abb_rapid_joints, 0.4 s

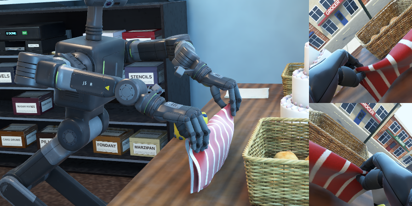R joints -33 105 30 82 92 -19 13, 605 -558 928, 40 -3 -91, 91 -7 40, 0, tips 16 46 122, 22 55 127, 4 54 125, -13 47 121, -28 50 109. L joints 105 -18 -94 56 -132 68 -105, 618 -222 928, 28 -4 -96, -95 16 -28, 0, tips 17 -44 123, 22 -57 127, 2 -50 125, -13 -47 121, -28 -49 109. Torso joints 188. Camera 900 -1663 1315, -34 91 -23, 94 33 -6
T_ROB_R: MoveAbsJ [-32.5,105.0,30.0,82.3,91.8,-18.8,12.5], vmax, fine, tool0;
T_ROB_R: g_MoveTo 0.0;
T_ROB_R: Set_thumb [15.5,45.6,121.9];
T_ROB_R: Set_index [21.9,55.5,126.7];
T_ROB_R: Set_middle [3.7,53.6,124.9];
T_ROB_R: Set_ring [-12.7,46.7,121.4];
T_ROB_R: Set_little [-28.1,49.5,109.3];
T_ROB_L: MoveAbsJ [105.3,-17.7,-93.8,55.7,-132.4,68.4,-105.4], vmax, fine, tool0;
T_ROB_L: g_MoveTo 0.0;
T_ROB_L: Set_thumb [16.9,-43.9,122.6];
T_ROB_L: Set_index [21.8,-57.5,127.4];
T_ROB_L: Set_middle [1.5,-50.3,124.8];
T_ROB_L: Set_ring [-12.7,-47.1,121.5];
T_ROB_L: Set_little [-27.7,-49.1,109.3];
Set_torso [187.5];

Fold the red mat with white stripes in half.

T_ROB_R: MoveAbsJ [-29.9,102.1,28.5,85.1,85.8,-18.9,15.9], vmax, fine, tool0;
T_ROB_R: Set_thumb [21.4,80.9,98.3];
T_ROB_R: Set_index [18.2,26.8,112.2];
T_ROB_R: Set_middle [4.9,40.6,117.9];
T_ROB_R: Set_ring [-12.6,47.0,121.3];
T_ROB_R: Set_little [-28.0,50.0,109.3];
T_ROB_L: MoveAbsJ [104.6,-16.4,-93.5,59.8,-134.5,70.2,-103.0], vmax, fine, tool0;
T_ROB_L: Set_thumb [22.1,-82.0,97.5];
T_ROB_L: Set_index [18.5,-24.6,111.1];
T_ROB_L: Set_middle [5.0,-39.5,118.4];
T_ROB_L: Set_little [-27.5,-49.6,109.3];
